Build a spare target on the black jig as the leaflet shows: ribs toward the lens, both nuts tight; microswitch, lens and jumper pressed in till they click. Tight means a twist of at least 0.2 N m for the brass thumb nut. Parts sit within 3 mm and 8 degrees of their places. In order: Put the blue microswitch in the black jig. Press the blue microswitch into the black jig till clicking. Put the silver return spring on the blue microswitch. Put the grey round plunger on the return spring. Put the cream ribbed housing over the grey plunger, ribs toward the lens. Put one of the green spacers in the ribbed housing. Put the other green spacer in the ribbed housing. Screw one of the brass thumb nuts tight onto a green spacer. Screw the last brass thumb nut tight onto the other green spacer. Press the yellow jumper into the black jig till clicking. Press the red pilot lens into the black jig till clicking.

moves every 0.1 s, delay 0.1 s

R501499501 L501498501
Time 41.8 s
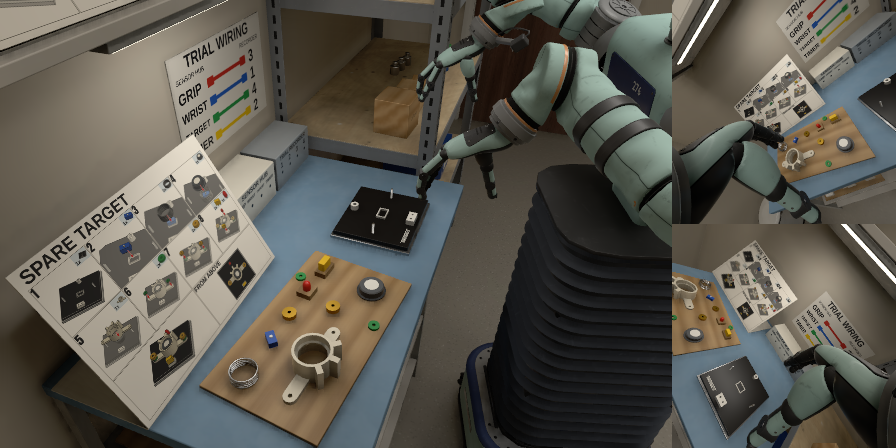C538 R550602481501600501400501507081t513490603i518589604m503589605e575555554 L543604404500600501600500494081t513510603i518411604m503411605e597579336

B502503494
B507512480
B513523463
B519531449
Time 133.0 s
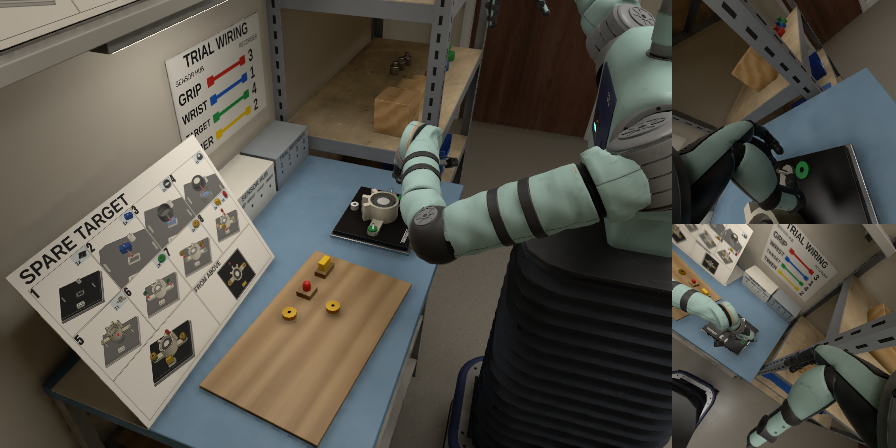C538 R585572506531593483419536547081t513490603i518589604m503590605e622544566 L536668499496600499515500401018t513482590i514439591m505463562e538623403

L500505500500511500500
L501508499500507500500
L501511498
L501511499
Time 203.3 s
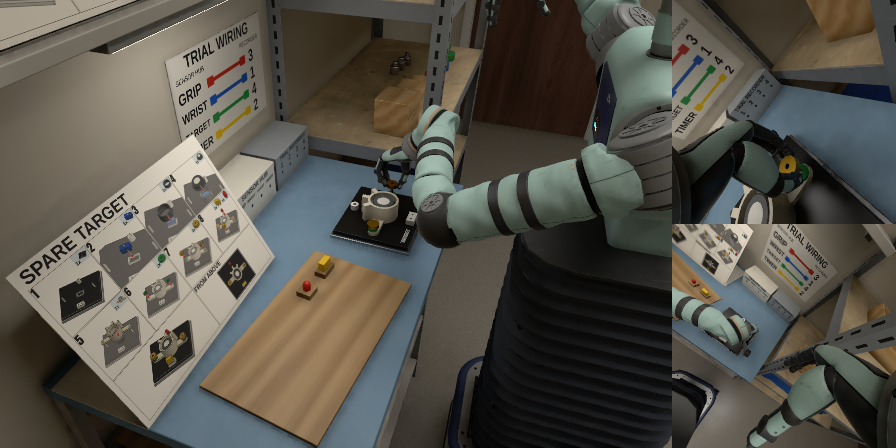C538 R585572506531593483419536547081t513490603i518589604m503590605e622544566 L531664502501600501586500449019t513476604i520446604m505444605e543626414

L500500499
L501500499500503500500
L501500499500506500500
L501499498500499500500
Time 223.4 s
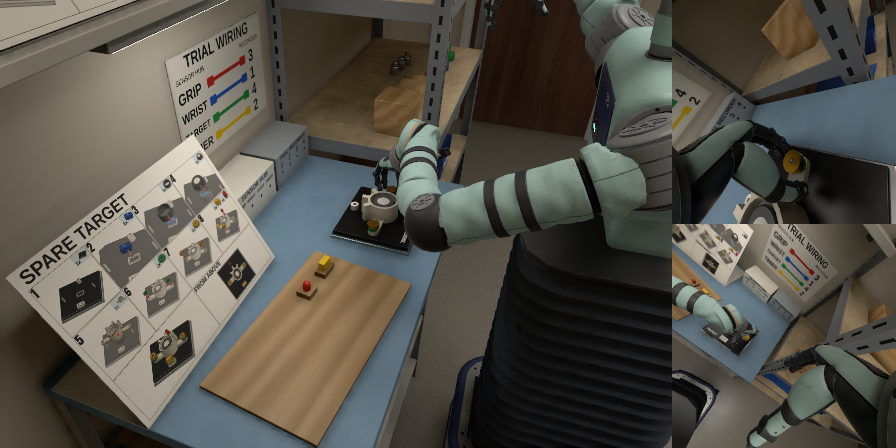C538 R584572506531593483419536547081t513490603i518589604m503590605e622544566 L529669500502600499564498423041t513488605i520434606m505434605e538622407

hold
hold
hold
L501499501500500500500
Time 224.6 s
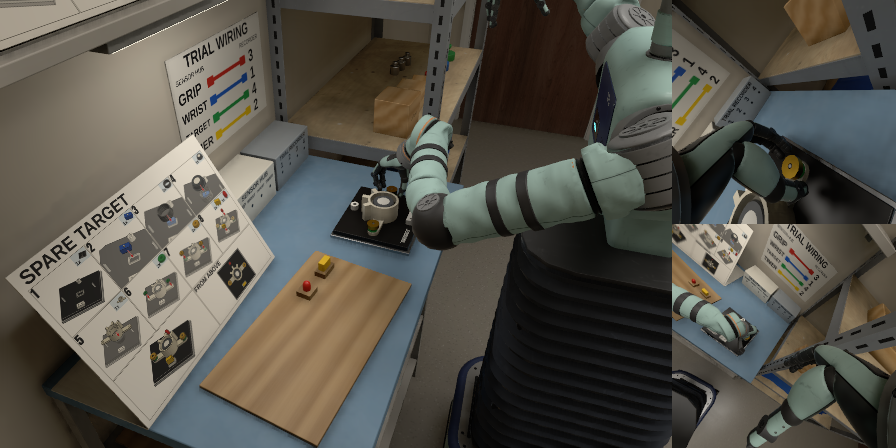C538 R585572506531593483419536547081t513490603i518589604m503590605e622544566 L530668501500600500576500435036t513485605i520437606m505436605e541624411

Lt500488500m500512500
Lt500501500i500506500m500505500
Lt500498499i500503499m500500499
Lt501486495i498508497m500504497
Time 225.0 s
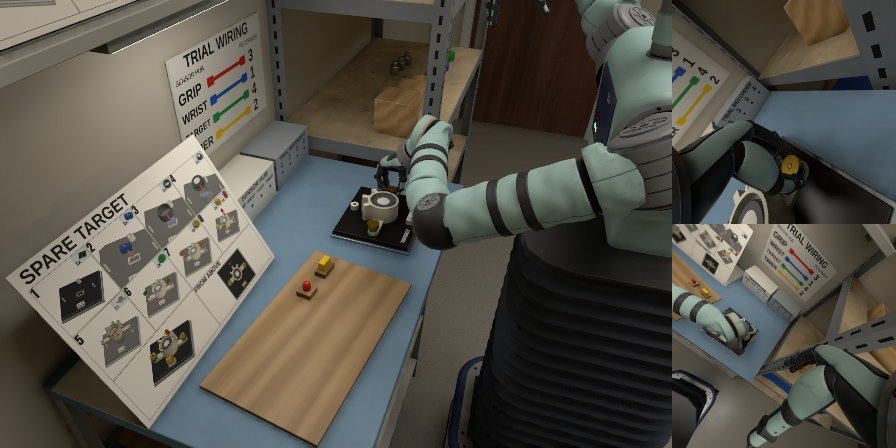C538 R585572506531593483419535547081t513490603i518589604m503590605e622544566 L530668501500600500576500435021t513480605i521446606m506447606e541624411

Lt502474490i498513495m499509495
Lt504467486i497516494m499513494
Lt504469487
L500498499500505500500i497517494
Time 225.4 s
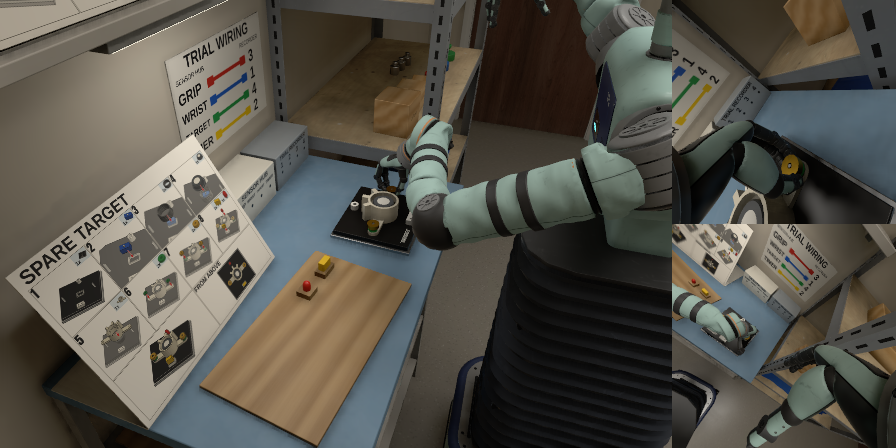C538 R585572506531593483419536547081t513490603i518589604m503590605e622544566 L530668501500600500576500435017t512477604i521447606m505449604e541624411

L500498499500515500500m500510496
L500498499500521500500i497517493
L501498499500523500500
L501498500500523500500
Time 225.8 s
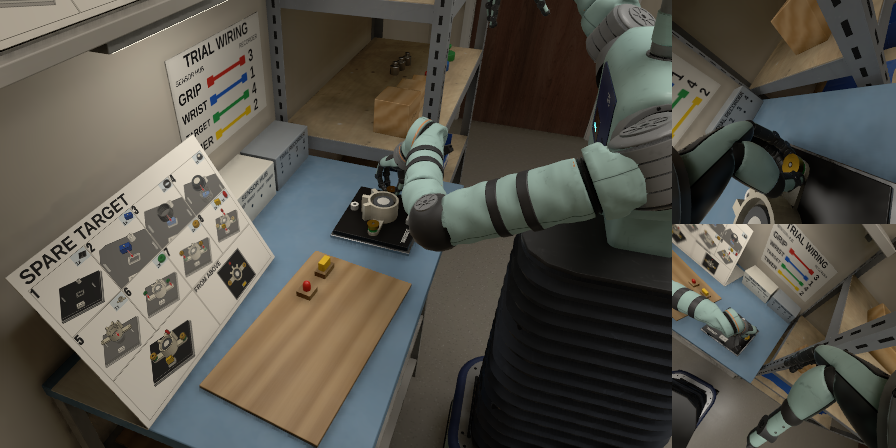C538 R585572506531593483419536547081t513490603i518589604m503590605e622544566 L530668501500600500560500420017t516478604i521446606m505450604e538621407

L502498500500523499500t498470488i497519493
L502498499500520499500
L502498500501514500500t494471488
L502498500501510500500
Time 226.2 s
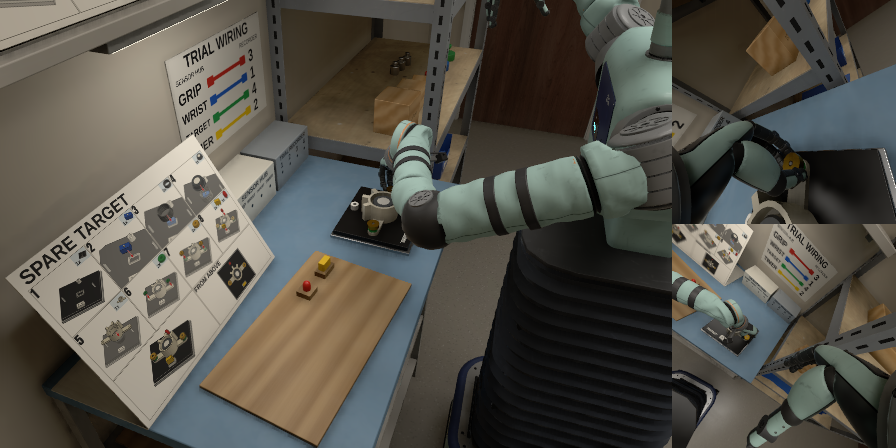C538 R584572506531593483419536547081t513490603i518589604m503590605e622544566 L530668501500600500532500405015t521476604i521445606m505451603e535618405

L502498500500508500500t491471488m500507497
L502498500500508500500
L502498500500508500500t490472488m500506497
L502498500500507500500
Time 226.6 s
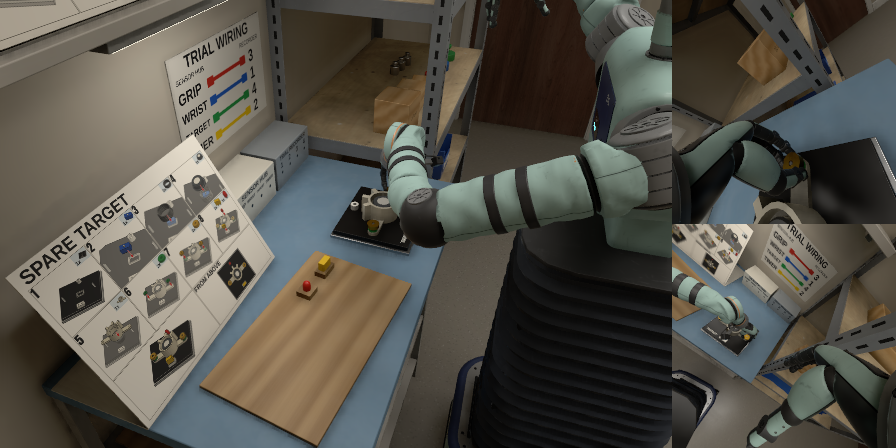C538 R585572506531593483419536547081t513490603i518589604m503590605e622544566 L530668501500600500521500402015t521476604i521446606m504452604e535617404

L502498499500506500500t488473488i496518493
L503499499500506500500
L503499500499506500500
L501498499500498500500t488473488
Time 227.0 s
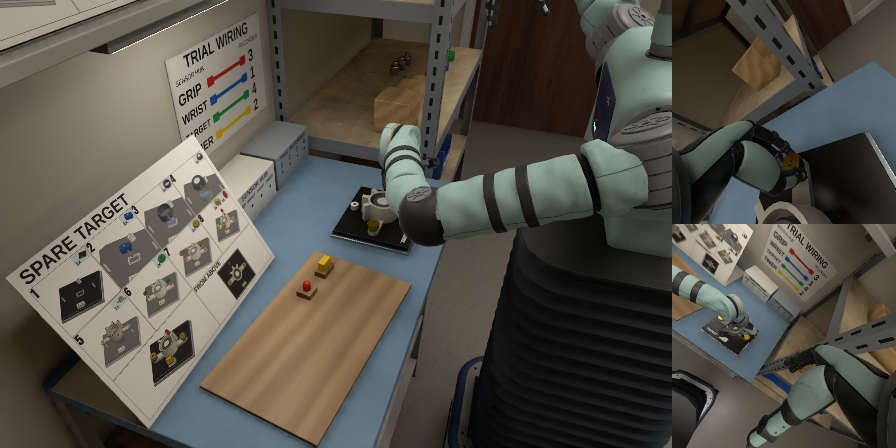C538 R585572506531593483419536547081t513490603i518589604m503590605e622544566 L530668501500600500513500401015t519476604i520445606m504451604e535616405

hold
Lt487473488
hold
hold
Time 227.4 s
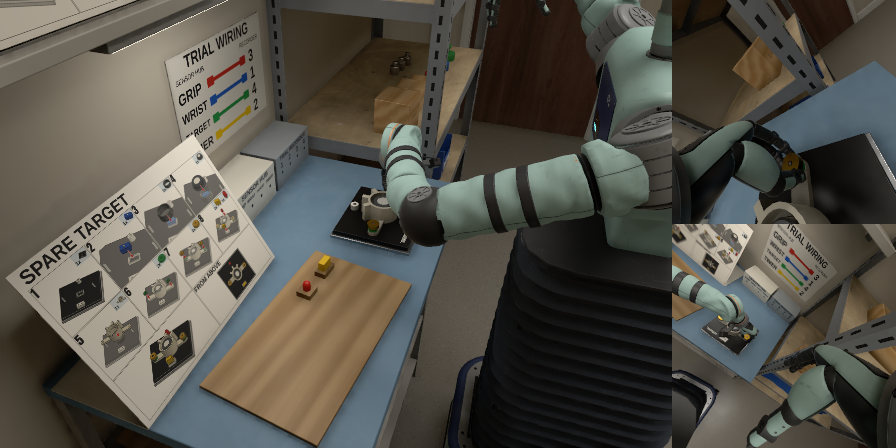C538 R585572506531593483419535547081t513490603i518589604m503590605e622544566 L530668501500600500516500401016t517476604i520445606m504450604e535616404

L500499500t495486496i499510497m501504498
Lt501500500i500501500m500501500
Lt509503501i500499500m500498501
L502498498t509503501i499498500m499497501
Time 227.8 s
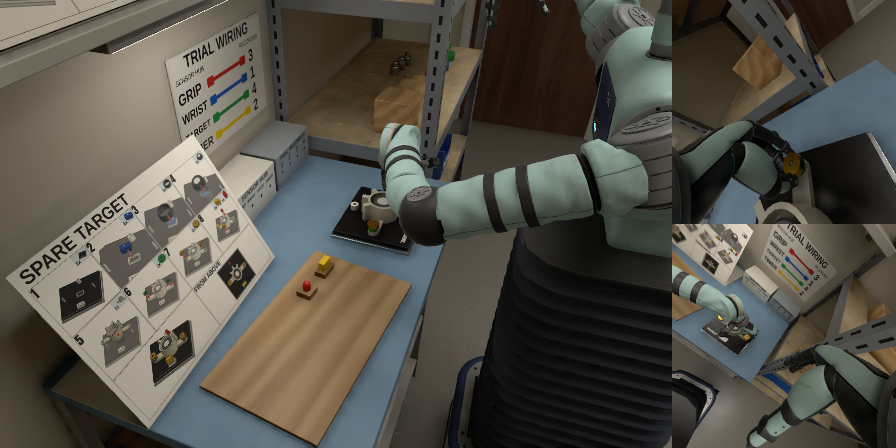C538 R584572506531593483419536547081t513490603i518589604m503590605e622544566 L529668501500600500516500401016t510477604i521445606m504451603e535616405

L501496498t505502500i499498500m500496501
L501493499t503502500i499497500m500496500
L501488499t500507499i499492499m500488500
L500483498500499500500t498509499i500492499m501488500
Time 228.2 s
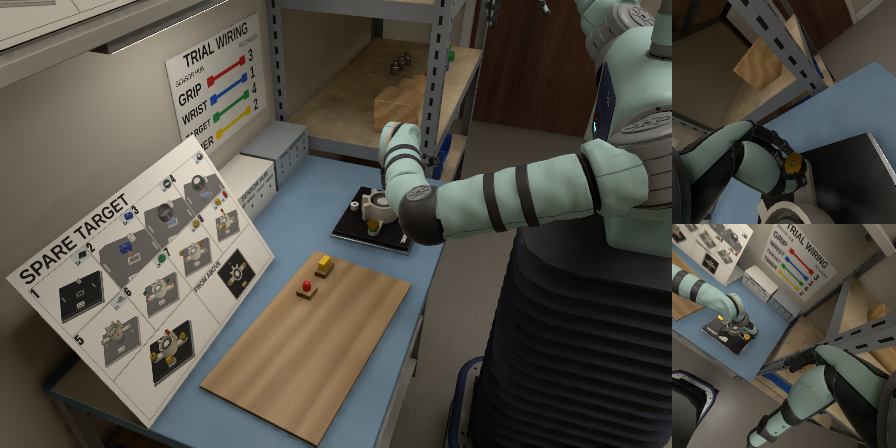C538 R585572506531593483419536547081t513490603i518589604m503590605e622544566 L530667501500600500515500401024t517480605i520441606m504447604e534615404

L497475493500495500500t497506500i500495499m501491501
L493469487500490500500t497502500m501496501
L486475476500486500500
L479484465500484500500i500501500
